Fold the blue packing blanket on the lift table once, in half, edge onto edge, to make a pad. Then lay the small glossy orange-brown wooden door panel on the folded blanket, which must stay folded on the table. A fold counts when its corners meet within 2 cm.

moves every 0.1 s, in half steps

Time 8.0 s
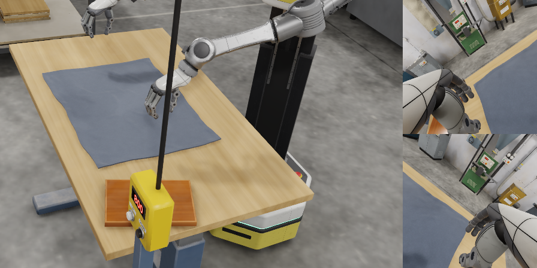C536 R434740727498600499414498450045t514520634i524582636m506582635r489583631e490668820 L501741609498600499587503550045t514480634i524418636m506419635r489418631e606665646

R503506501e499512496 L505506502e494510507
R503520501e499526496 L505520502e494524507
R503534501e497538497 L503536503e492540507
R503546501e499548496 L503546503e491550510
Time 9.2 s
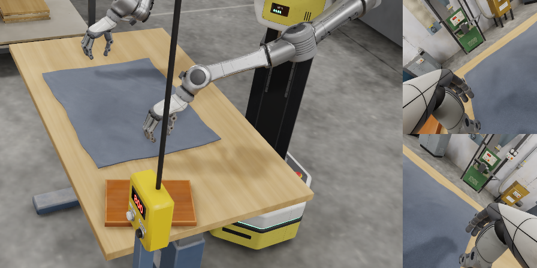C536 R434765727498600499414498450045t514520634i524582636m506582635r489583631e490692820 L501765609498600499587503550045t514480634i524418636m506419635r489418631e606688647

R503540501e497544497 L505538502e496546506
R503530501e497534499 L505528502e496538501
R503516501e496522500 L503516503e498526501
Re496506500
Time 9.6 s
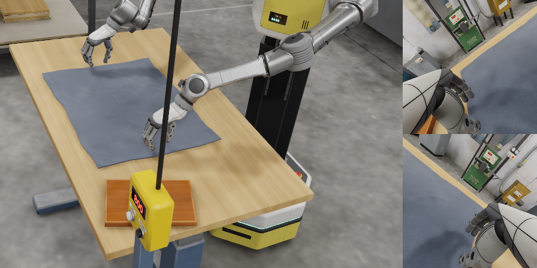C536 R434772727498600499414498450045t514520634i524582636m506582635r489583631e490699820 L501772609498600498587503550045t514480634i524418636m506419635r489418631e606696646

hold
hold
hold
hold
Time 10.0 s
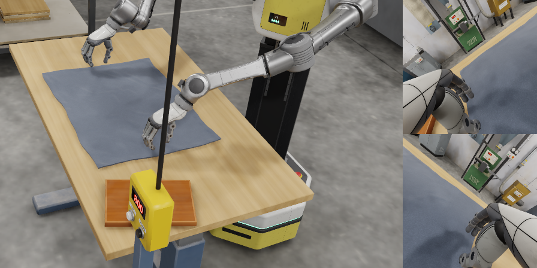C536 R434772727498600499414497450045t514520634i524582636m506582635r489583631e490699820 L501772609498600499587503550045t514480634i524418636m506419635r489418631e606696646

R501510502 L503508503
R501520502498500501500 L504518505
R501524502 L503524507
R500524500 L502522506
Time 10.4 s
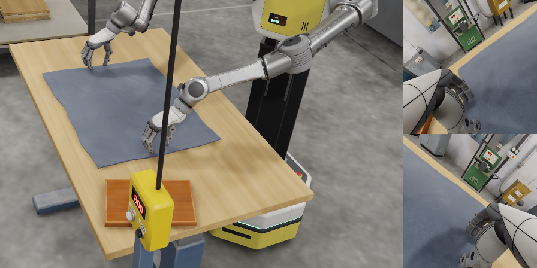C536 R433776727498600498414497450045t514520634i524582636m506582635r489583631e491702820 L500776610498600499587503550045t514480634i524418636m506419635r489418631e605698648

R501518502 L504518505
R503514501 L505512502
hold
L503500503
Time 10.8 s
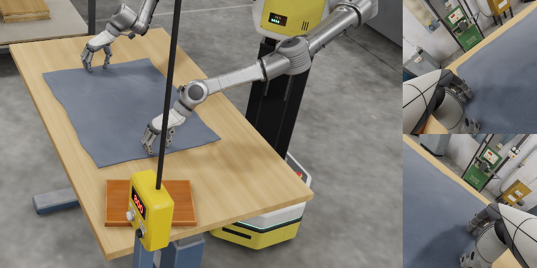C536 R433778727498600498414497450045t514520634i524582636m506582635r489583631e491705819 L501778610498600499587503550045t514480634i524418636m506419635r489418631e605701649

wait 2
Lt500501500i501501499
Ri501500499
hold
Rt500499500
Lt500501501i500500501
R503504501 L503502503m500499501
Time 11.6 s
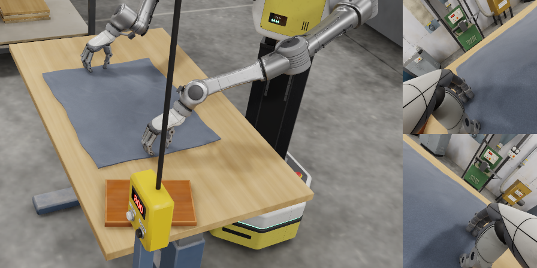C536 R433778727498600498414497450045t514520634i525582635m506582635r489583631e491705819 L500779610498600499587503550045t514480634i525419635m506419635r489418631e604701650

R503506501t500501500i500499501m500498500r500498500 L505504502t500499500m500501500r500502500
Rt501505500i500496501m500495500r500495500 Lt501496500i500504500m500505500r500505500
R503504501r500495500 Lt501495500i500506500r500505500
Ri500494500m500495500r500495500 Li500506500m500505500r500505500
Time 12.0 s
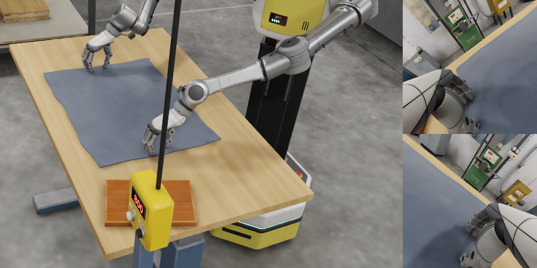C536 R433778727498600498414497450040t514522634i525579636m506578635r489578631e491705819 L501779610498600499587503550040t514478634i525422636m506422635r489422631e604701650

R501504502t501505500i500493500m500495500r500495500 L501504502t501495500i500506500m500505500r500505500
Ri500493500m500495500r500495500 Lt501495500i500507500m500505500r500505500
R501504502501502502500t501505500i500493500m500495500r500495500 Lt501494500i499507500m500505500r500505500
Rt501505500i499493499m500495500r500495500 L503502501t501494500i499507500m500505500r500505500
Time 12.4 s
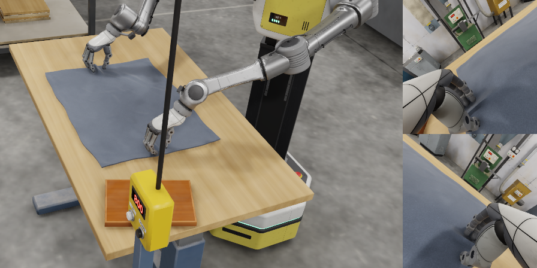C536 R433778727497600499413497450030t514524634i525570636m506571635r489571631e491705819 L501778610498600499587502550029t514475635i525430636m506429635r489429631e604701650

Rt501506500i499492499m500495500r500495500 Lt501494500i500507499m500505500r500505500
Rt501506500i500493500m500495500r500495500 Lt501493500i500508499m500505500r500505500
R501502502t501507500i500495500m500495500r500495500 Lt501493499i500507499m500505500r500505500
Rt501507500i500494500m500495500r500495500 Lt501493500i500506500m500505500r500505500
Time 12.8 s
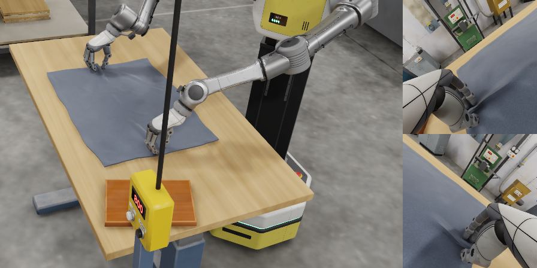C536 R433778727497600499413497450018t515529635i525562636m506565635r489565631e491705819 L501778610498600499587502550016t515469635i525438635m506436635r489436631e604701650

R501504502t501507500i500493500m500495500r500495500 Lt501493500i500505500m500505500r500505500
Rt501508500i500494500m500495500r500495500 L503504503t501494500i500506500m500505500r500505500
Rt501508500i500493499m500495500r500495500 L503504503t501492499i500506499m500505500r500505500
Rt501508499i500493498m500495500r500494500 Lt501492499i500507499m500505500r500505500
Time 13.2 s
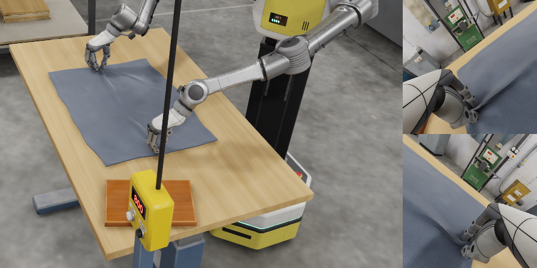C536 R433778727497600499413497450007t516534636i526556636m507559636r489558632e491705819 L501778610498600498587503550005t516464635i526444636m506442635r489442632e604701650

Rt501504499m500494500r500494500 Lt501492499i499506499m500505500r500505500
Rm500494500r500494500 Lt500498500m500505500r500506500
Rt501507499i499500500m500499499 Lt501496499i499502499
Rt503524493i497492497m499496497 Lt503478493i497511496m500505497
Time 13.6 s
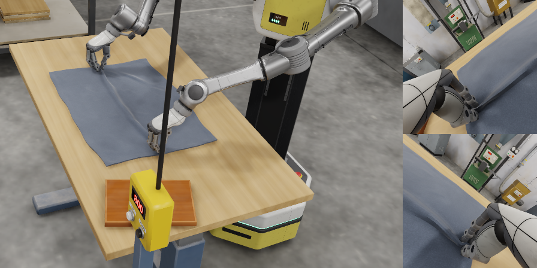C536 R433778727497600499413497450004t516534636i525554635m507555636r489552632e491705819 L501778610498600498587503550002t516464635i525446636m507445636r489449632e604701650

R503504503t505540483i495482492m499491494 Lt505462483i494520491m499509494
Rt507549473i493474486m499486492 L503502503t507452473i492526486m499513492
Rt507548474i493474486 Lt507452473i492525486m499514492
Rt507547474 Lt507453473
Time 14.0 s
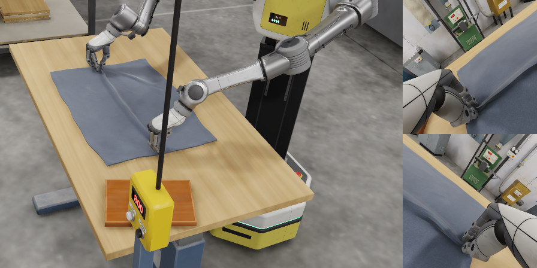C536 R433778727497600499413497450000t516538635i525553635m505554635r489551632e491705819 L501778610498600499587503550000t517461635i526447635m503448634r489450631e604701650

Rt507547473 L504502500t507453474m503511494
Rt507547473m500487493 Lt507454474r500499500
Rt507547473 Lt507454474
Rt507547474i492474486m499486493 Lt507454474
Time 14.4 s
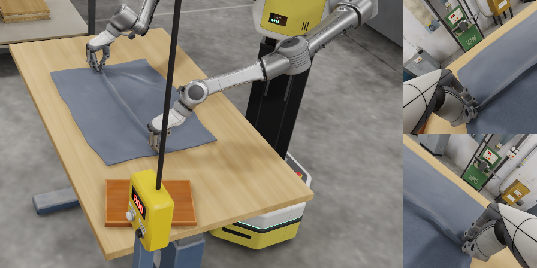C536 R433778727497600499413497450000t516538635i525553635m509554635r489551632e491705819 L501778610498600499587503550000t517460635i526446636m502448634r489451630e604701650

Rt507548473 Lt507454474
R503500501t507548473 Lt507454474
R499488498t507548474m500486493 L504488500t507454474
R497472493500498500500t507548474 L505472496498498501500t507454474
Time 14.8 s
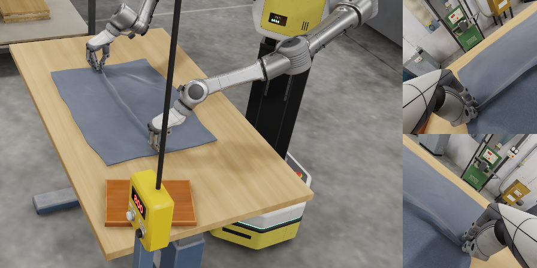C536 R433777726497600499413497450000t517539635i525553635m506553635r489551632e491705819 L501777610498600498586503550000t517460635i526446636m502448634r489451630e605701649

R495448487500496500500t507548473 L508448493498496501500t507454474
R491430482500496500500t507548473m499486492 L511428489t507454474
R488416474500494500500t507548473 L512416487500496500500t507454474
R484410470500494500500t507548473e466430478 L511412483500494500500t507454474e508440480
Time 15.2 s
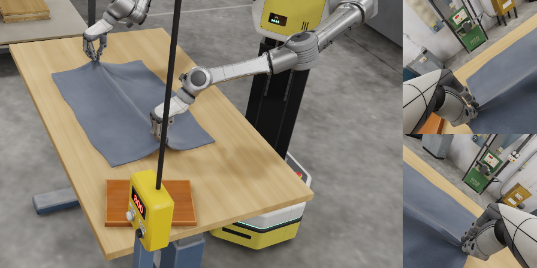C536 R430763722497600498415497447000t517539635i526553635m507553635r489551632e487695818 L502763607497600497585504553000t517460635i526446636m502447634r489451630e609692643

R478412459500492500500t507548473e465430470 L511412479500492500500t507454474
R475416452500490500500t507548473e464438460 L514416475502490499500t507454474
R472422442500488500500t507548473e463442452 L515422473502490499500t507454474
R472428438500488500500t507548473e460444444 L517428470500490500500t507454474
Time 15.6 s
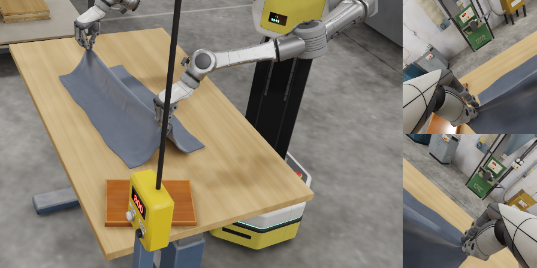C536 R424746711498600498419497441000t517539635i526553635m507553635r489551632e480682810 L504746601498600498581503559000t517460635i526446636m502447634r489451630e611680639

R471430434500488500500t507548473e463446435 L517432466500488500500t507454474
R468432433500488500500t507548473e466440432 L518434468500488500500t507454474
R467432433499488503500t507548473e470440430 L518434468500488500500t507454474
R468434433499488503500t507548473e475432428 L516434468500488500500t507454474
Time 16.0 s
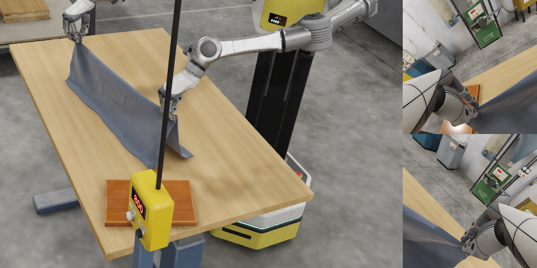C536 R417733696498600498425497434000t517539635i526553635m507553635r489551632e473670797 L507733594497600498576503565000t517460635i526446636m502447634r489451631e613672637

R470436432498488501500t507548473 L518436468500486500500t507454474
R470438432500488500500t507548473 L518440468500486500500t507454474
R472446436501488502500t507548473 L515448471499488498500t507454474
R476454443499490503500t507548473 L514456474499490498500t507454473i491527485
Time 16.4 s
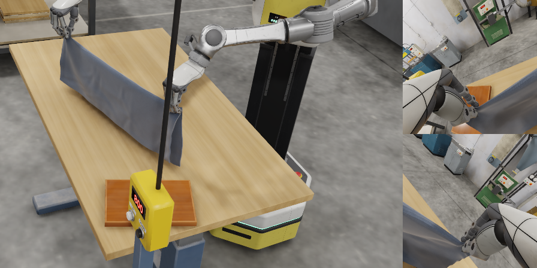C536 R411722681499600498431498428000t517539635i526553635m507553635r489551632e470653780 L509721587498600498569503572000t517459635i526446636m502447635r489451631e613666637

R482464458499492503500t507548473 L511468483500492500500t507455473
R488474473499494503500t507548473 L511476489498494501500t507455473
R495486487t507548473 L507484495t507454474
Rt507548473 L506492500t507454474
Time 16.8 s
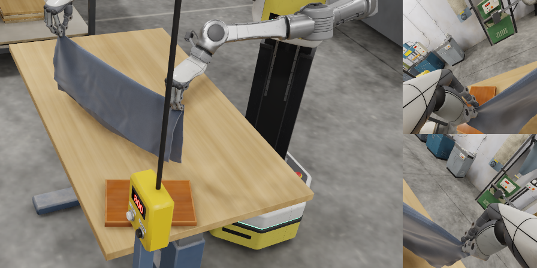C536 R408718675498600498433497426000t517539635i526553635m507553635r489551632e472641768 L510718584498600497567504574000t517459635i526446636m502447635r489451631e612664638

Rt507548473 Lt507454473
Rt507548473 Lt507454473m503512493
Rt507548473 Lt507454473
Rt507548473 Lt507454474
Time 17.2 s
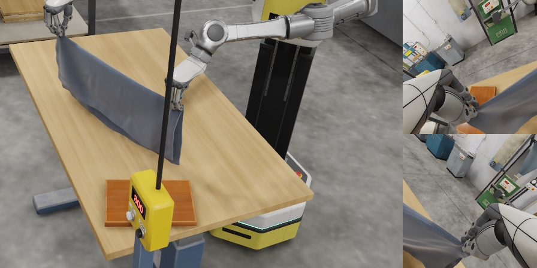C536 R408718675498600498433497426000t517539635i526553635m507553635r489551632e472641768 L510718584498600497567504574000t517459634i526446636m506447635r489449631e613664638

Rt507548473 Lt507454474m500513493
Rt507548473 Lt507454474
R504496505t507548473 Lt507454473
Rt507548473 Lt507454473
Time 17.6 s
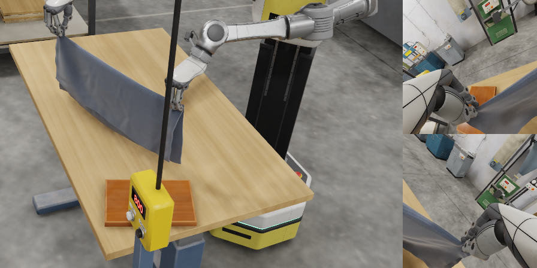C536 R408718675498600498433497426000t517539635i526553635m507553635r489551632e472641768 L510718584498600497567504574000t517459635i526446636m505446635r489449631e613664638

Rt507548473 Lt507454473
Rt507548473 Lt507454473
R506498504t507548473 L506500504t507454473
R512508510t507548473 L512510510t507454473
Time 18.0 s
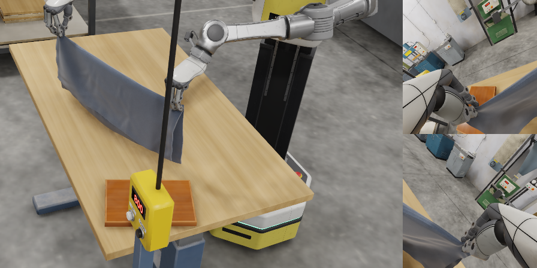C536 R408718675498600498433497426000t517539635i526553635m507553635r489551632e472641768 L510718585498600497567504574000t517459635i526446636m505446635r489449631e613664638

R520524520t507548473 L520524518t507454473
R530538534t507548473 L530540529t507454473
R538546544t507548473 L538548539t507454473e545508472
R551544556t507548473e494586581 L550544554t507454473
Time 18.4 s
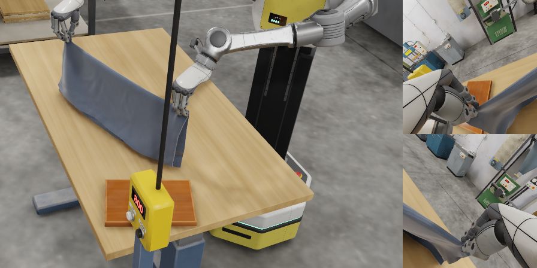C536 R413726680498600498433497426000t517539635i526553635m507553635r489551632e470651778 L515726590498600496567504574000t517459635i526446636m505446635r489449631e621665632

R561536565499498498500t507548473e505596592 L560534563502500499500t507454473
R565526572t507548473e517586590 L566526567t507454473
R565522570t507548473 L566524569t507454473
R565524570502500499500t507548473 L566528567t507454473
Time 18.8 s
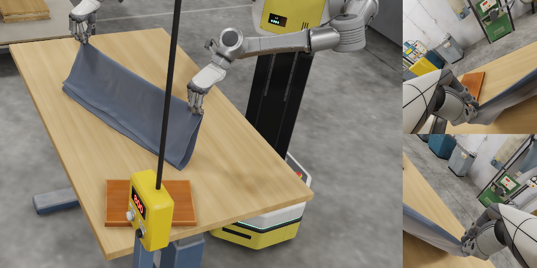C536 R426733696498600497433496426000t517539635i526553635m507553635r489551632e473671798 L528733605497600496567505575000t517459635i526446636m505446635r489449631e634665626

R563528566t507548473 L563530566t507454473
R561536565t507548473e537560565 L561538565t507454473e541512485
R555546563t507548473e542572561 L557546562t507454473
R551556558t507548473 L553554557t507454473
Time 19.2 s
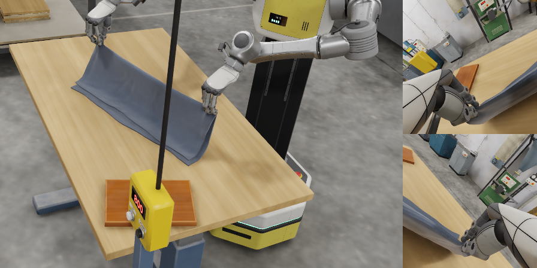C536 R438741709498600497433496426000t517539635i526553635m507553635r489551632e482684813 L540741618498600496567504575000t517459635i526446636m505446635r489449631e644668622

R550562554t507548473 L552562553t507454473
R549566550t507548473 L549566550t507454473
R549566550t507548473 L547568551t507454473
R547566551t507548473 L547568551t507454473e515550499
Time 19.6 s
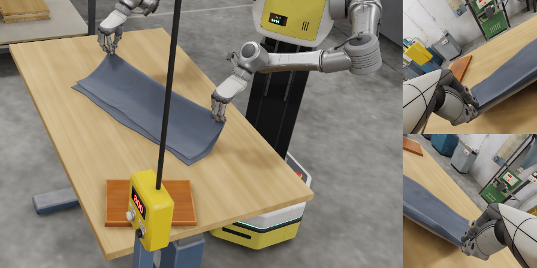C536 R448755719498600498433497426000t517539635i526553635m507553635r489551632e491695823 L549755628498600497567504575000t517459635i526446636m505446635r489449631e649678621

R545566552t507548473 L547566551t507454473e515552501
R543562548t507548473 L543562548t507454473e513548501
R540558543t507548473 L541560542t507454473
R535552536t507548473 L535552536t507454473
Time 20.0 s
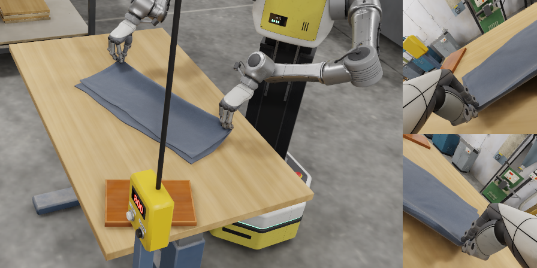C536 R456768729498600498433497426000t517539635i526553635m507553635r489551632e503704831 L558768638498600497567504575000t517459635i526446636m505446635r489449631e652688621

R528544530t507548473 L528544530t507454473
R522536524t507548473 L524536523t507454473
R516526520t507548473 L517528517t507454473
R511512511t507548473 L511514511t507454473
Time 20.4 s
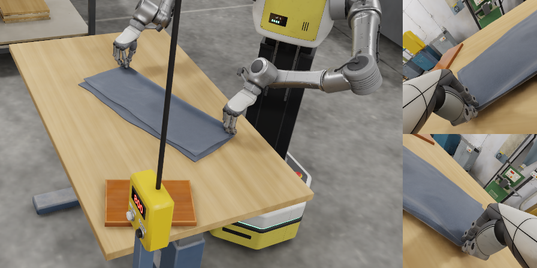C536 R460775733498600498433497426000t517539635i526553635m507553635r489551632e510709834 L562775642498600497567503575000t517459635i526446636m505446635r489449631e654696622

Rt507548473 Lt507454473
R503498501t507548473 Lt507454473
Rt507548473 Lt507454473
Rt507548473 Lt507454473
Rt507547474 Lt506455475
Rt505536483i495483491m499492495r500504500 Lt504466483i494518491m501507495r500495501
Rt501513494i498500498m500505498r500509500 Lt501488495i498501498m502495499r500488501
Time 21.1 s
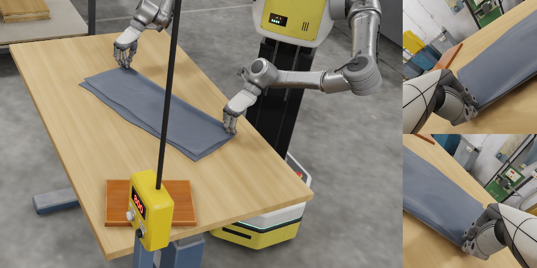C536 R460775733498600498433497426000t517540635i525554636m506554635r489552632e510710834 L562776642498600497567503574000t517459635i526445636m505446635r489448631e655697622

Rt499496499i500513501m500513500r500513500 Lt499505499i500487501m501488500r500482501
Rt499492500i500515501m500513501r500509499 Lt499509500i500485501m501488501r500488500
Rt498490501i500511499m500511501r500508500 Lt498511501i498489499m500490501r500495499
Rt499495501i500503499m500504501 Lt499506500i498497498m500496500
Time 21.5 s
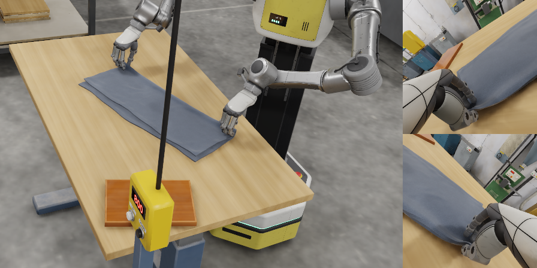C536 R460775733498600498433497426019t516534634i525569636m506568635r489565631e510709834 L562776642498600497567503574019t516466634i526430636m507432636r489432632e655697622

Rt500499500i500499499m501500500 Lt500501500i499502499m500500499
Rt500499500i499500500m501500500r500503500 L503496501t500501500i501500500m500499500r500498500
R503490501t499496500i500504500m500504500r500506500 L503490501t499504500i501496500m500496500r500494500e497490499
R503480501t499492500i500508500m499508500r500509500 L503482501t499507500i500492500m500492500r500491500e497482497
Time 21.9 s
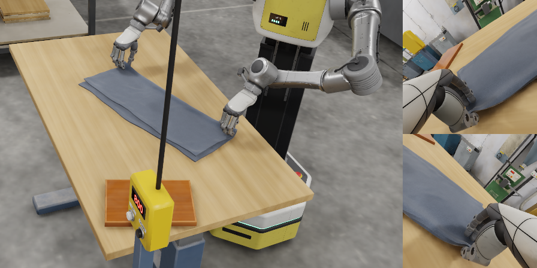C536 R460775733498600498433497426023t515531634i525570635m507570635r489570631e510709834 L562775642498600497567503574023t515469634i525430635m506429635r489430631e655696622

R503466501t498490500i500510500m499510500r500510500 L503466501t498510500i500490500m500490500r500490500e498470494
R500456500t500501500i500499500m500499500r500499500 L500456500t500501500i500499500m500499500r500499500
R489462493t500501500i500499500m500499500r500499500 L485462495t500501500i500499500m500499500r500499500
R477474483500498500500t500499500i500501500m500501500r500502500 L469476486500498500500t500501500i500499500m500499500r500499500
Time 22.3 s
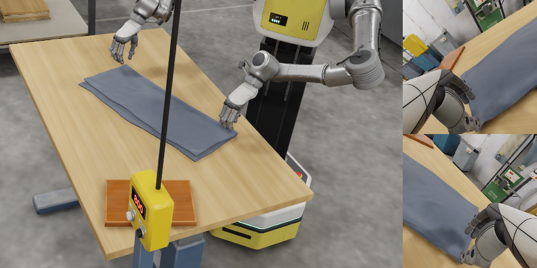C536 R459768733498600498433497426032t515527635i525575635m506575636r489575631e508704834 L561768642498600497567503574035t514475634i525424635m506424635r489423631e654690621

R461482470i500504500m500504500e453482471 L450484474
R447484456500498500500e440482459 L435484462501498502500
R440490443e435494445 L432490449
R440496437499498503500e436502437 L435498439498498501500
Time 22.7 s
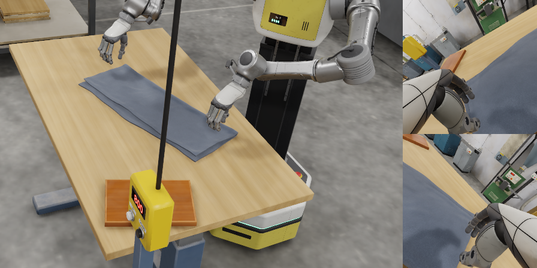C536 R448765724499600498434498425039t514523635i525579635m506579636r489579631e496700826 L548765634498600498566503575039t514477634i525422635m506421635r489421631e646688623

R442504432 L438504431
R442510432 L442510432e461508515
R446518437 L448518436e461514517
R454522445 L453524443499500503500e462520518
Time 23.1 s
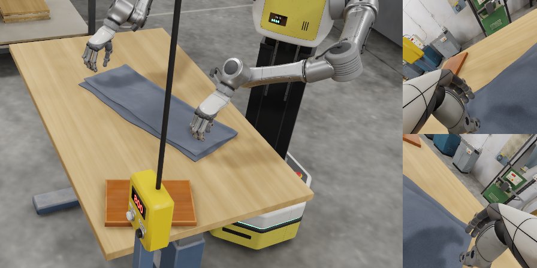C536 R436768709498600498435497424039t514523635i525579635m506579636r489579631e485702812 L535768620499600497565503576039t514477634i525422635m506421635r489421631e637688625

R466524461 L466526459e466520517
R480520475 L479522474
R492510490 L493512488
R501502497
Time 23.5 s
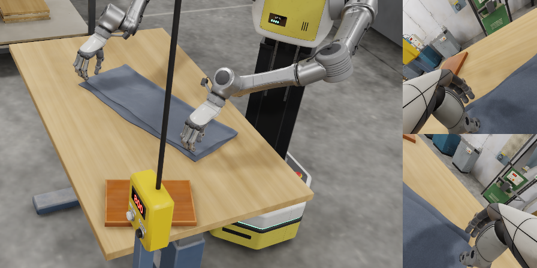C536 R430772703498600498435497424039t514523635i525579635m506579636r489579631e481706805 L530773613499600497565503576039t514477634i525421635m506421635r489421631e632691628

hold
hold
hold
hold
L501498502
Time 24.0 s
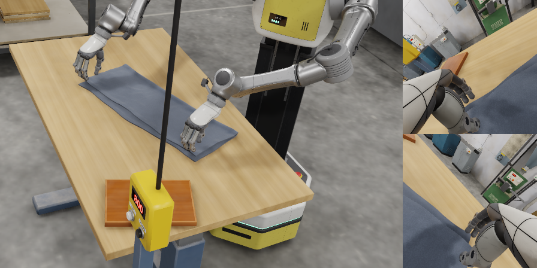C536 R430773703498600497435497424039t514523635i525579635m506579636r489579631e481707805 L530773613498600497565503576039t514477634i525421635m506421635r489421631e632692628

L501500502
hold
L501498502
hold
hold
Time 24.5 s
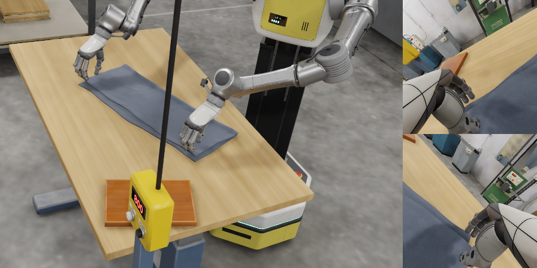C536 R430773703498600497435497424039t514523635i525579635m506579636r489579631e481707805 L529773613498600497565503576039t514477634i525421635m506421635r489421631e632692628

R500506500501500497500 L502506499502500499500
R499514498 L501514497504500499500
R499518498504500499500 L499520498503500497500
R500518500504500499500 L499516498503500497500
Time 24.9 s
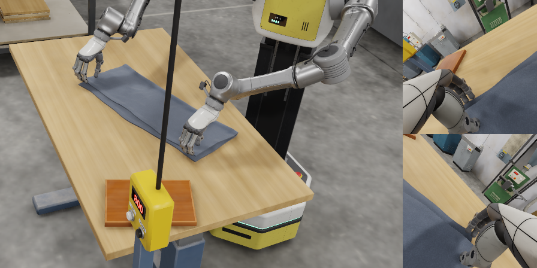C536 R430776703499600499435499424039t514523635i525579635m506579636r489579631e481707803 L529776613500600499565501576039t514477634i525421635m506421635r489421631e631694629

R500512500 L500512500
R502506499 L502506499502500499500
R503500501500500500500 L503502501
hold
